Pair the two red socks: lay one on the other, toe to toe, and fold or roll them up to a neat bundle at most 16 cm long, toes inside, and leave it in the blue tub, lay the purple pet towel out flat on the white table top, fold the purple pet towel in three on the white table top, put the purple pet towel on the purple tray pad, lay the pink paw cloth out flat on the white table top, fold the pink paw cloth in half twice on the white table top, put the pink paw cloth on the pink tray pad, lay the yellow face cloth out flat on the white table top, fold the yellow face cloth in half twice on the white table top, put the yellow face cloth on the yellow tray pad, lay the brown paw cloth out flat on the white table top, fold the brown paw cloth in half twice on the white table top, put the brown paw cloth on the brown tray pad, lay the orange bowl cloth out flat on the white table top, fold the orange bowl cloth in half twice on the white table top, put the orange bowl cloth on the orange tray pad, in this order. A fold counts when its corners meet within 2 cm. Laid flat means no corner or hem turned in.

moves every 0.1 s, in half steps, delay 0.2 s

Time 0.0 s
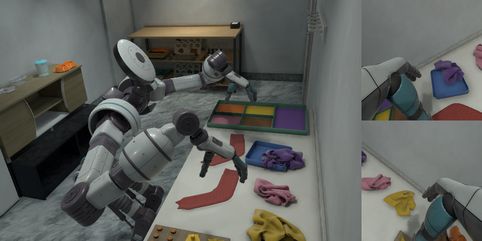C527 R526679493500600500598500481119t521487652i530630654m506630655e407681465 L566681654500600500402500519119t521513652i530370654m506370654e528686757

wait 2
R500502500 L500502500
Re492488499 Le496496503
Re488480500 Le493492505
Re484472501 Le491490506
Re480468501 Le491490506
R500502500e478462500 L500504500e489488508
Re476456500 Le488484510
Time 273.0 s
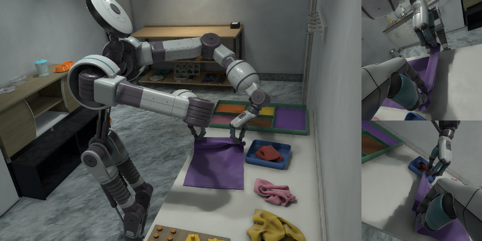C527 R507729654500600500593500464000t523551651i530573655m506569653e510646557 L563729639500600500594500533000t523450652i531428655m505433654e533620720

Ri499477491
R498502500
hold
hold
R498500498500500500500
R496492490498500500500e502488498 L501492492498500500500
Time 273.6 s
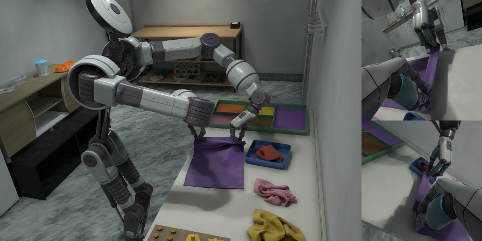C527 R507729654500600500593500464000t522551651i528573655m505568653e509646557 L563729639500600500594500533000t523450652i531428655m505433654e533620720

R495484483496500501500 L497484484494500501500
R493474473492500503500 L496472474492502501500
R492468463490500504500 L495466468490502502500
R491460457488500502500t503526489e501464480 L495460462488500502500
R490458455486500502500 L495458460486500502500
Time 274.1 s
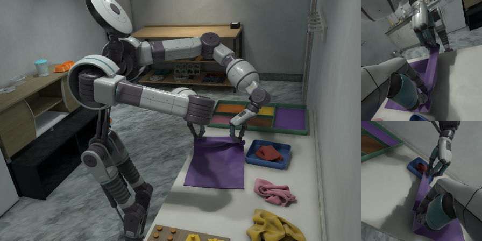C527 R506724649499600495593499464000t522551651i528573655m505568653e510642554 L562724634499600495595502532000t523450652i531428655m505433654e533619720

R490456455487500504500 L493456459486500502500
R490458455487500504500i501476490m501492496e504438485 L493456459486500502500
R490456455487500504500e508414497 L492454457486500502500
R490454455485500505500e505400503 L493454459486500502500
R488454453485502505500e501402504 L493454459486500502500
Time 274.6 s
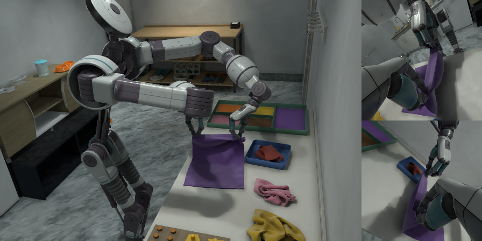C527 R503713637498599484594497465000t523551652i533573655m505568653e510627550 L560713623497599484594508532000t523450652i531428655m505433654e533617720

R488448455483500505500e497394509 L492450457484500503500
R488446455483500505500e496396511 L492450455482500503500
R490442455483500505500e490406504 L492446453480500503500e500494498
R490446455481500505500e485402509 L492448453480500503500
R490450455481500505500e481406509 L494446452482500503500
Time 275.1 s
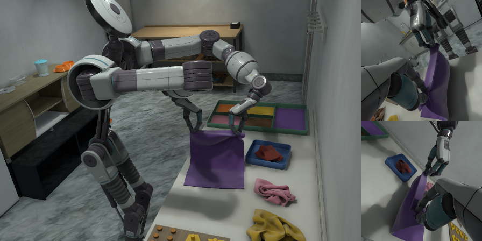C527 R501701626495596472593494465000t524551652i534572655m505568653e510606551 L558701613495596472594514531000t523450652i531428655m505433654e533616720

R488460453481500505500 L492458453482500503500
R488472451483502505500 L491474451482500503500
R489490449483502505500 L491492449482500503500
R489508447483500505500e497492494 L493510446482500503500
R489526447483500505500 L492526444482500503500
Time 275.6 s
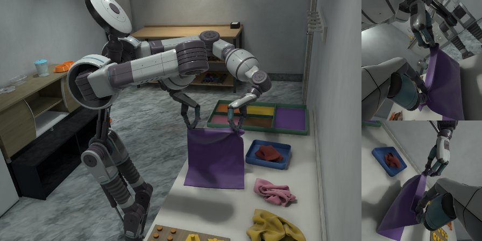C527 R498691612492590456594492466000t524551652i534572655m505568653e505587550 L555691599492590456594522527000t523449652i531428655m505432654e533617718

R487538447485500505500 L491540447484500503500
R489542447488500502500 L493540446488500500500
R489538451 L493540450
R490524467 L494526465
R494510487
